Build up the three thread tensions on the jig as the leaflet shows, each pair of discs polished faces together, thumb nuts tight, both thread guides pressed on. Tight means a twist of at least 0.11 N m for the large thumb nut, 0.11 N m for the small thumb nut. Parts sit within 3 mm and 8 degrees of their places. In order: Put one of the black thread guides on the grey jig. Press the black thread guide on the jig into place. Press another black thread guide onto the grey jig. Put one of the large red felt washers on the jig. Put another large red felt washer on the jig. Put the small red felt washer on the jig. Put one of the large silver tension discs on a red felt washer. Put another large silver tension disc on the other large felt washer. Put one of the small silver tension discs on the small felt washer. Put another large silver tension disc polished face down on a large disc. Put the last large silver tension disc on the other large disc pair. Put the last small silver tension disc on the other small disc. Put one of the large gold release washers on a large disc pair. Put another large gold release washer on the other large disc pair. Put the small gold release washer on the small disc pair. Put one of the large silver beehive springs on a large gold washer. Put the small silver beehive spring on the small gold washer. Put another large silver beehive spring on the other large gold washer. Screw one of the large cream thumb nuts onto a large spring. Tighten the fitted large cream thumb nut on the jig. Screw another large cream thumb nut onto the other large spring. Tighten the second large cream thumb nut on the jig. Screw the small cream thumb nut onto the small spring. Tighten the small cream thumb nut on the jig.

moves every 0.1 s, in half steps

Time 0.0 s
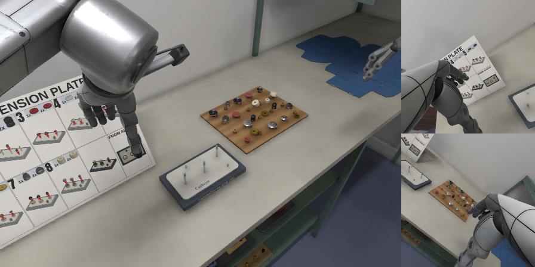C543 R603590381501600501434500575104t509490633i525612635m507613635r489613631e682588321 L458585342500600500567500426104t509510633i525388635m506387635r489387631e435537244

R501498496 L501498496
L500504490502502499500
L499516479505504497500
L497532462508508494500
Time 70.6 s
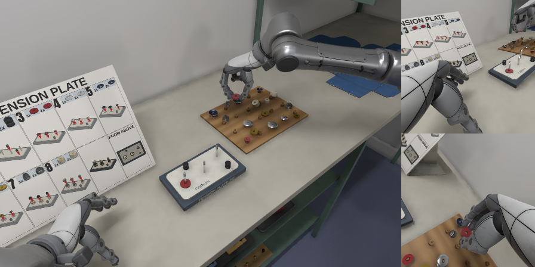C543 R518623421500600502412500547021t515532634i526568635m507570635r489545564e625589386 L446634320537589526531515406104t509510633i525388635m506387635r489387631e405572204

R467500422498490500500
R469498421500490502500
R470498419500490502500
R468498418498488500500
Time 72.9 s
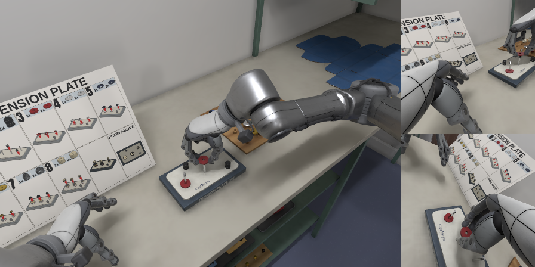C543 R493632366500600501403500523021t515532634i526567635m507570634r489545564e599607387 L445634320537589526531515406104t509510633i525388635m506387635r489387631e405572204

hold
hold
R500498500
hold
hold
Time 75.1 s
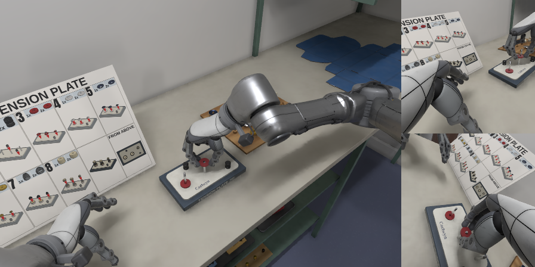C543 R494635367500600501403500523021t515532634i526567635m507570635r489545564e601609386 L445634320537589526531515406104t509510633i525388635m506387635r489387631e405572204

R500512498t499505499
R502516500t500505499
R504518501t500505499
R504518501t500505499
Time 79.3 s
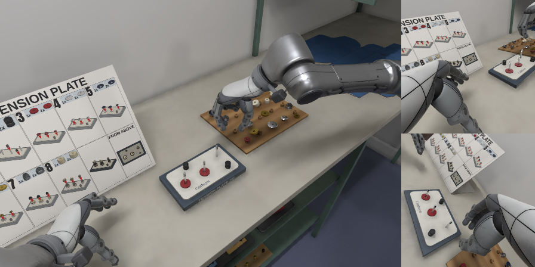C543 R515622388500600501406499533029t515528634i526573635m507574635r489543572e626590385 L446634320538589526531515406104t509510633i525388635m506387635r489387631e405572204

R560502551500510500500
R556510548500510498500
R542530539
R527550525500504500500
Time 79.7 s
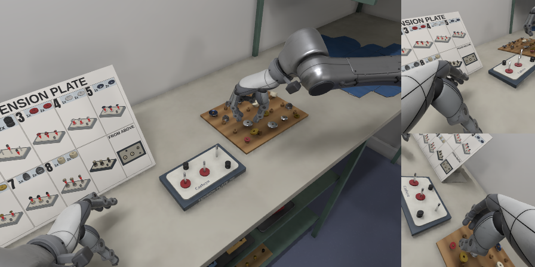C543 R526624397500600501408500539029t515528634i526573635m507574635r489543572e637584380 L446634320537589526531515406104t509510633i525388635m506387635r489387631e405572204

R513562513
R505558503
R501544496
R499530494
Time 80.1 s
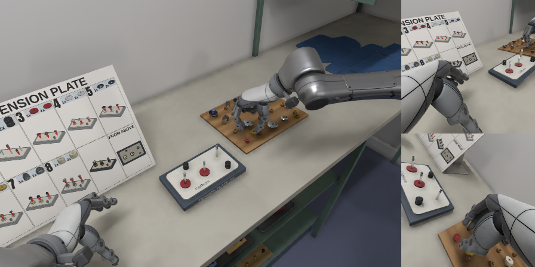C543 R527636399500600501408500540029t515528634i526573635m507574635r489543572e639591378 L446634320537589526531515406104t509510633i525388635m506387635r489387631e405572204

R501514496
R500504498
hold
hold
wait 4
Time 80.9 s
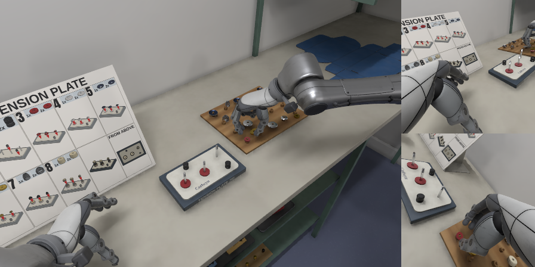C543 R527638399500600501408500540029t515528634i526573635m507574635r489543572e639592378 L446634320537589526531515406104t509510633i525388635m506387635r489387631e405572204

hold
R499504496
R499510496
R499518496
R500524498
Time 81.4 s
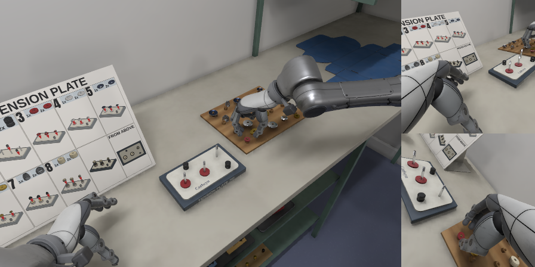C543 R527640399500600501408500540029t515528634i526573635m507574635r489543572e639594377 L446634320537589526531515406104t509510633i525388635m506387635r489387631e405572204

R500524498
R500520498
R500514500
R500510500
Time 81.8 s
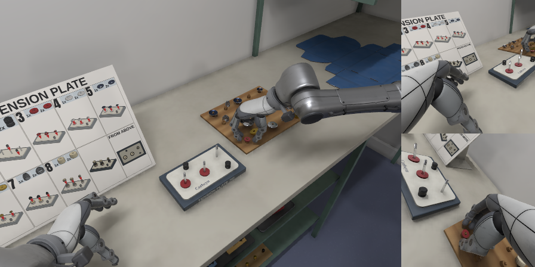C543 R527645399500600501408500540029t515528634i526573635m507574635r489543572e638597377 L446634320537589526531515406104t509510633i525388635m506387635r489387631e405572204

hold
hold
hold
Rt500503500i500497500m500496500
Rt501504500i500495500m500495500
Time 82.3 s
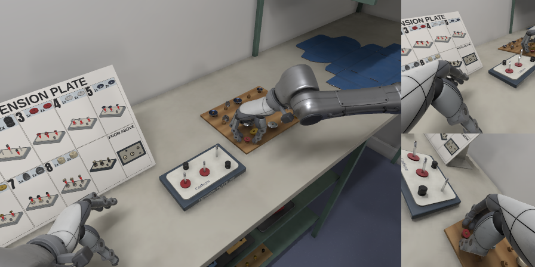C543 R526646399500600501408500540028t515529634i526573635m507573635r489543572e638598377 L446634320537589526531515406104t509510633i525388635m506387635r489387631e405572204

Rt501504500i500495500m500495500
Rt501504500i500495500m500495500
Rt501503500i500495500m500495500
Rt501503500i500495500m500495500
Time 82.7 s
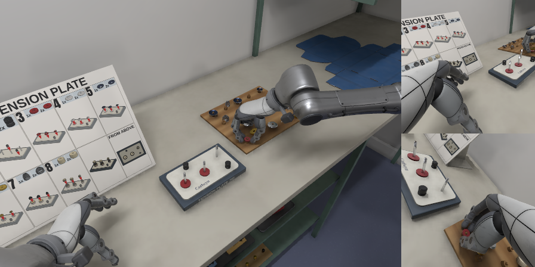C543 R526646399500600501408500540016t516534634i526566636m507566636r489543572e638598377 L446634320537589526531515406104t509510633i525388635m506387635r489387631e405572204

Rt501503500i500495500m500495500
Rt500499500i500495500m500499500
Ri500494500
Ri500494500
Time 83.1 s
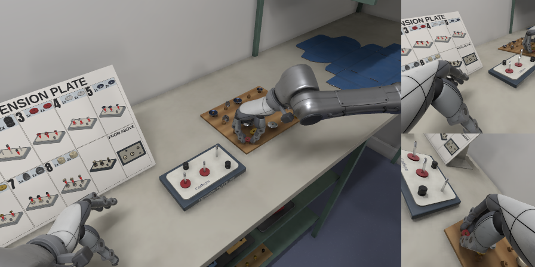C543 R526646399500600501408500540013t516533634i526561636m507565636r489543572e638598377 L446634320537589526531515406104t509510633i525388635m506387635r489387631e405572204

Rt500503500i499498499m500497499
Rt501506499i499498498m500496498r500500498
Rr500500497
Rt500505499r500500497
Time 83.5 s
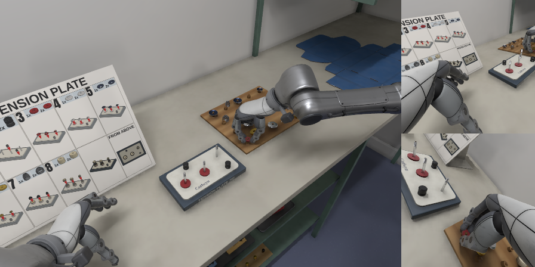C543 R526646399500600501408500540011t516534634i526559635m507564635r489544571e638598377 L446634320537589526531515406104t509510633i525388635m506387635r489387631e405572204

R502496499t500504499r500500497
R500480500t500504499r500500497
R500462500t500504499r500501497
R500438498
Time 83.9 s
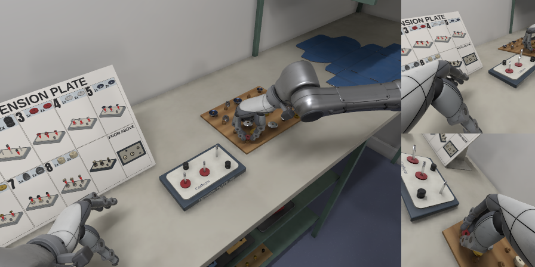C543 R526642399500600501408500540011t516534634i526559635m507564635r489544566e638595377 L446634320537589526531515406104t509510633i525388635m506387635r489387631e405572204

R501424494
R496416491
R487422485500498500500
R468444472500492500500
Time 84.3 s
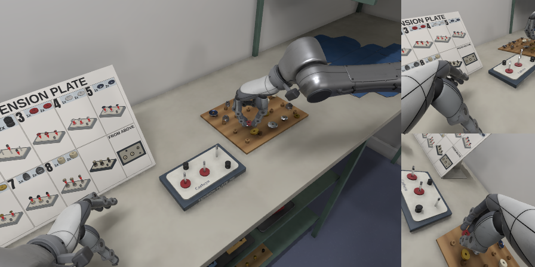C543 R526629398500600501408499540011t516534634i526559635m507563635r489544565e637586380 L446634320537589526531515406104t509510633i525388635m506387635r489387631e405572204

R448470459500488500500
R437490452500486500500
R434496449500486500500t500505499i500499500m499497500
R434498447500484500500t500505499
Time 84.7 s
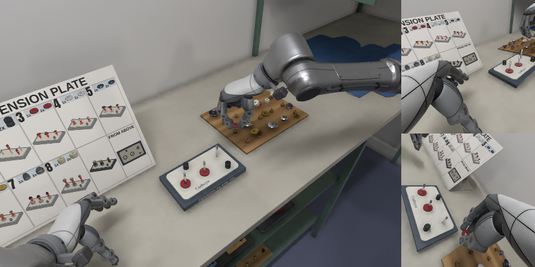C543 R515623390500600501405500532011t516534634i526559635m507563635r489544565e625591385 L445634320537589526531515406104t509510633i525388635m506387635r489387631e405572204

R438500450500484500500t500505498
R453518462500488500500t499504499
R473536477t499504499
R486540489t499504499m500497498
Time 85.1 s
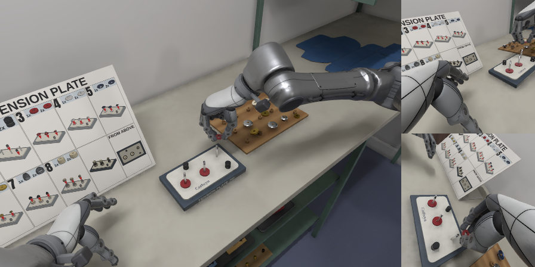C543 R503627381501600501403500523011t516534634i526560635m506563636r489544565e613597388 L445634320537589526531515406104t509510633i525388635m506387635r489387631e405572204

R495532495t499505499
R499518498t499505499
Rt499505499
R502500499t499504499
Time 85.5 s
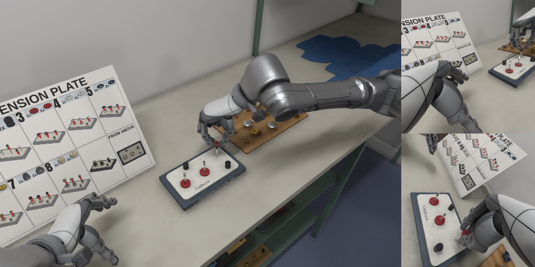C543 R502631381500600501403500523011t516534634i526560635m506563635r489544565e613601387 L446634320537589526531515406104t509510633i525388635m506387635r489387631e405572204

Rt499504498
Rt499504498
Rt499505499
Rt499505499
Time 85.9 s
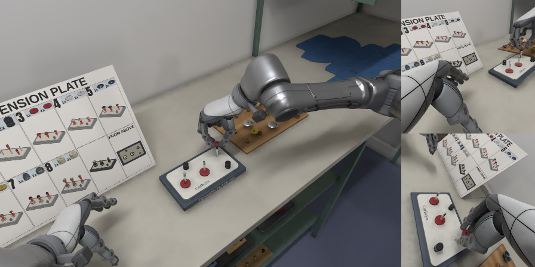C543 R502632381500600501403500523011t516534634i526560635m506563635r489544565e613601387 L445634320537589526531515406104t509510633i525388635m506387635r489387631e405572204

R503500497t499505499
R503502497t499504499
R500504498t499504499
R500506500t499504499
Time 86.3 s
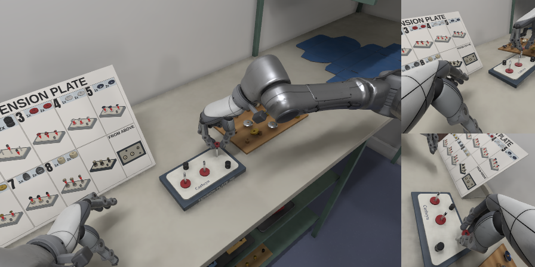C543 R502632381500600501403500523011t516534634i526560635m506563635r489544565e613601387 L445634320537589526531515406104t509510633i525388635m506387635r489387631e405572204

R502508499t499504499
R502506499t499504499
R502504499t499504499
R502504499t499504499
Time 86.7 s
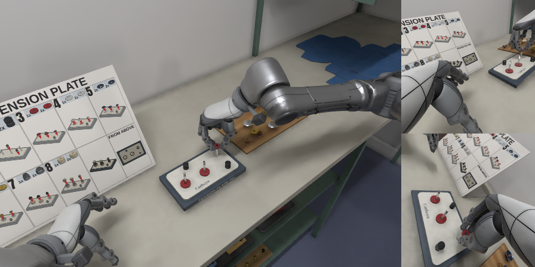C543 R502634381500600501403500523011t516534634i526560635m506563635r489544565e613602386 L445634320537589526531515406104t509510633i525388635m506387635r489387631e405572204

Rt499504499
R500502498t499504499
Rt499504499
Rt499504499
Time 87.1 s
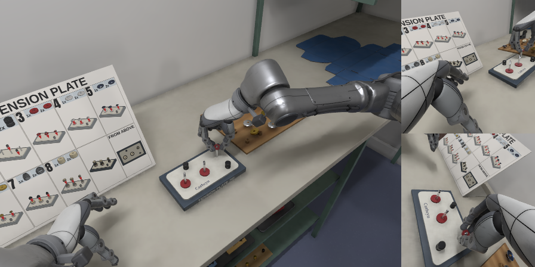C543 R502635381500600501403500523011t516534634i526560635m506563635r489544565e613603386 L445634320537589526531515406104t509510633i525388635m506387635r489387631e405572204

Rt499504499
Rt499504499
R502500499t499504499
R500504498t499504499
R500510498t499504499
R500514498t499504499
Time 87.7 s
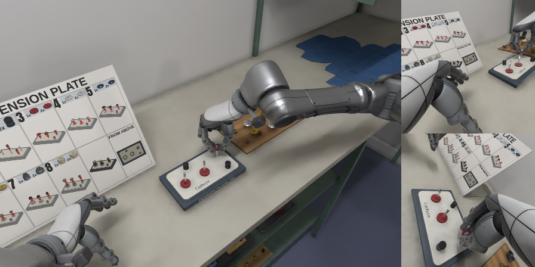C543 R502636381500600501403500523011t516534634i526560635m506563635r489544565e613603386 L445634320537589526531515406104t509510633i525388635m506387635r489387631e405572204

R502516499t499504499
R500514498t499504499
R500514500t499504499
R500514500t499504499
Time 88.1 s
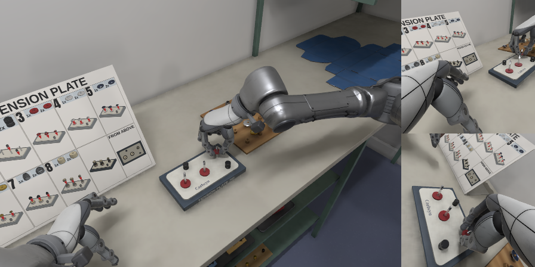C543 R502639381500600501403500523011t516534634i526560635m506563635r489544565e613606385 L446634320537589526531515406104t509510633i525388635m506387635r489387631e405572204

R500512498t499504499
R500508498t499504499
R502506499t499504499
R502502499t499505499
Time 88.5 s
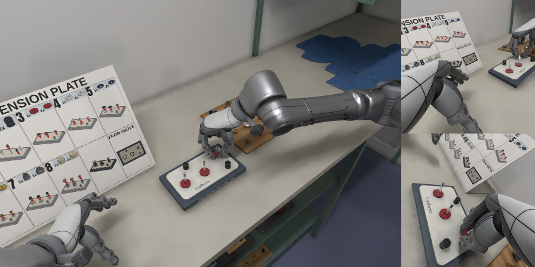C543 R502641381500600501403500523011t516534634i526559635m506563635r489544565e614607384 L446634320537589526531515406104t509510633i525388635m506387635r489387631e405572204

Rt499505499
Rt499505499
Rt499504499
Rt499502500m500499500
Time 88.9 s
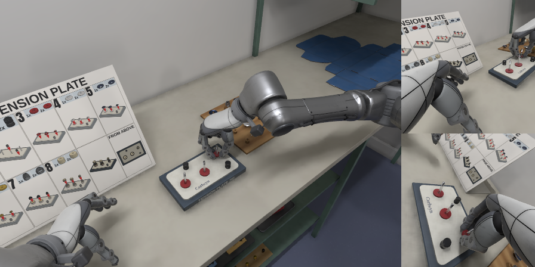C543 R502642381500600501403500523011t516534634i526559635m506563635r489544565e614607384 L445634320537589526531515406104t509510633i525388635m506387635r489387631e405572204

Rt500500499i500501500m500499500
Rt500499500m500501500
hold
Rt500499500i500501500m500502500
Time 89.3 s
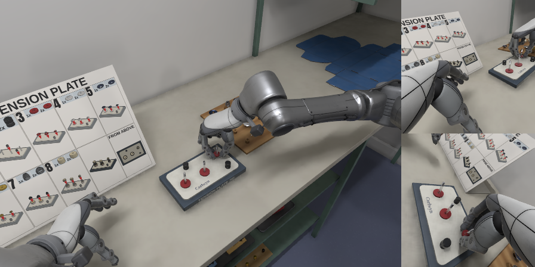C543 R502641381500600501403500523013t516533634i526560635m506564636r489544565e614607384 L445634320537589526531515406104t509510633i525388635m506387635r489387631e405572204

Rt500499500i500502500
Rt499496500i500506500m500505500
Rt499494500i500511500m500507500r500499503
Rt499496500i500510500r500499504
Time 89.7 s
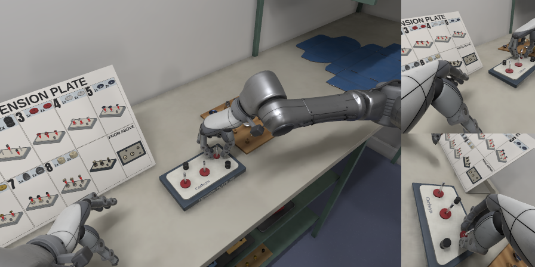C543 R502641381500600501403500523019t515531634i526564635m506567636r489544565e614607384 L445634320537589526531515406104t509510633i525388635m506387635r489387631e405572204

Rt500499500r500499505
hold
hold
hold
hold
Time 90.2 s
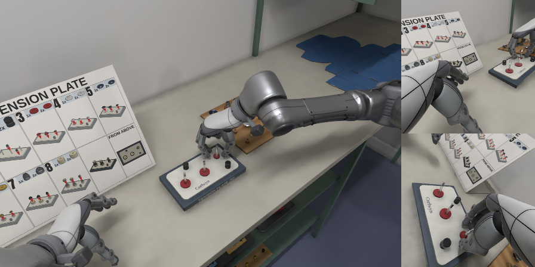C543 R502641381500600501403500523028t515528634i526572635m506572636r489543571e614607384 L445634320537589526531515406104t509510633i525388635m506387635r489387631e405572204

R502482499
R502464499
R502442500
R503430503
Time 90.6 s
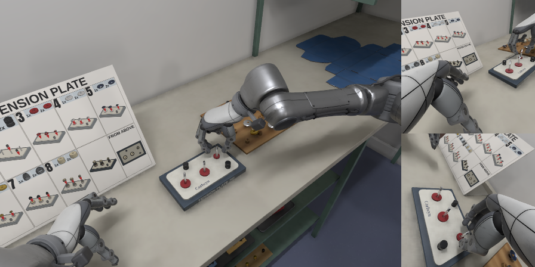C543 R502637381500600501403500523028t515528634i526572635m506572636r489543571e613603386 L445634320537589526531515406104t509510633i525388635m506387635r489387631e405572204

R508422510
R514428520500498500500t500499500i500501500m500501500
R528450537500496500500t499496500i500505500m500505500
R541476553500492500500t499493500i500507500m500507500
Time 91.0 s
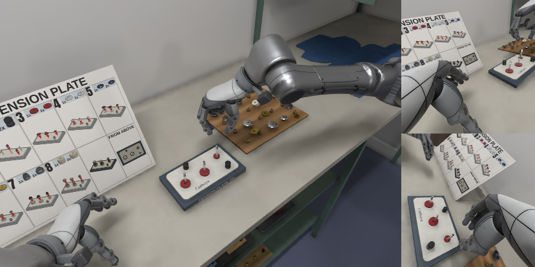C543 R505622385500600502402500522030t515527634i526574635m506574636r489543571e616593388 L445634320538589526531515406104t509510633i525388635m506387635r489387631e405572204

R551492561500490500500
R555498564500492500500
R553498564500492500500t500499500
R549498561500492500500
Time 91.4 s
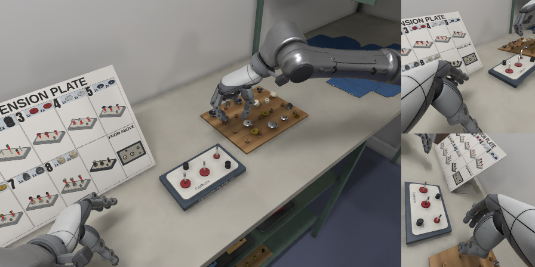C543 R515621398500600501401500515041t514522634i526580635m506579636r489543571e627586385 L446634320537589526531515406104t509510633i525388635m506387635r489387631e405572204

R545500560500492500500
R543502562500492500500
R541504561500490500500
R539506561500490500500
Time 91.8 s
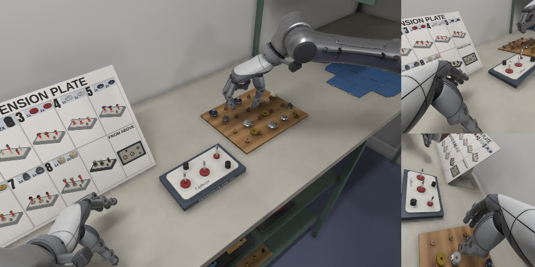C543 R524622411499600501400499509042t514522634i526580635m506579636r489543571e633582383 L446634320537589526531515406104t509510633i525388635m506387635r489387631e405572204

R532528547
R522552528
R511564513
R503560503
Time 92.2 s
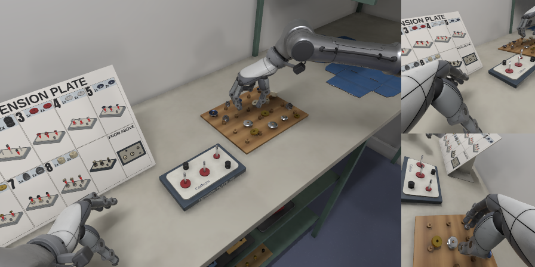C543 R529631419499600501400499506042t514522634i526580635m506579636r489543571e634585382 L446634320537589526531515406104t509510633i525388635m506387635r489387631e405572204

R500546498
R501530496
R501516494
hold
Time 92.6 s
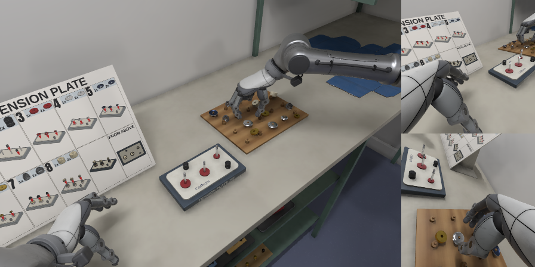C543 R529638419500600501400500506041t514522634i526580635m506579636r489543571e634589381 L446634320537589526531515406104t509510633i525388635m506387635r489387631e405572204

hold
hold
R502504500
R502510500
R502518499
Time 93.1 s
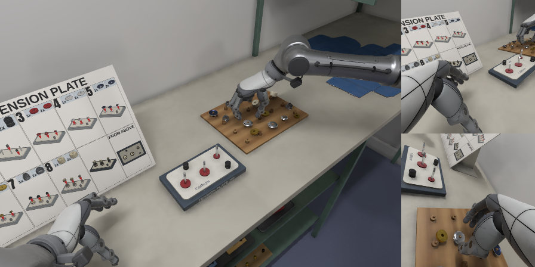C543 R529640419500600501400499506041t514522634i526580635m506579636r489543571e634590381 L446634320537589526531515406104t509510633i525388635m506387635r489387631e405572204

R503524497
R503526497
R503522497
R503514497
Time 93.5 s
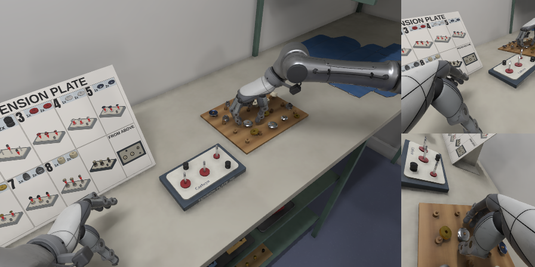C543 R530645419500600501400500506041t514522634i526580635m506579636r489543571e634592380 L446634320537589526531515406104t509510633i525388635m506387635r489387631e405572204

R500508498
R500504498
hold
hold
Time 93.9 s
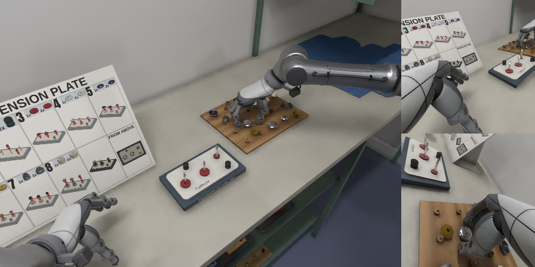C543 R530646419500600501400499506041t514522634i526580635m506579636r489543571e634593380 L446634320537589526531515406104t509510633i525388635m506387635r489387631e405572204

hold
Rt501504500i499497500m500496500
Rt501506500i499495500m500494500
hold
Rt501505500i500496500m500494500
Rt501504500i500496500m500494500
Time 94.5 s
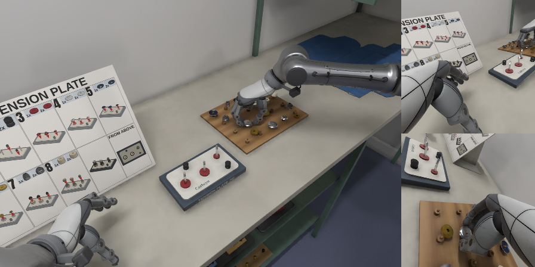C543 R530646419500600501400499506030t515528634i525575635m506573636r489543571e634593380 L446634320537589526531515406104t509510633i525388635m506387635r489387631e405572204

Rt501504500i500496500m500494499
Rt500499500i500496500m500499499
Rt500499500i500496500
Rt500503499i501500500m500498499
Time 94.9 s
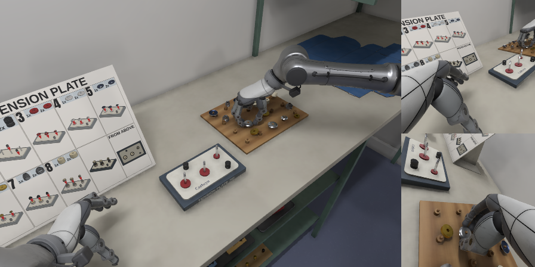C543 R530646419500600501400499506027t515528635i525571636m506571635r489543571e634593380 L446634320537589526531515406104t509510633i525388635m506387635r489387631e405572204

Rt501508498i500500499m500496499r500500499
Rt501507499r500500497
Ri499499499
Rt500504499i500498500r500500497
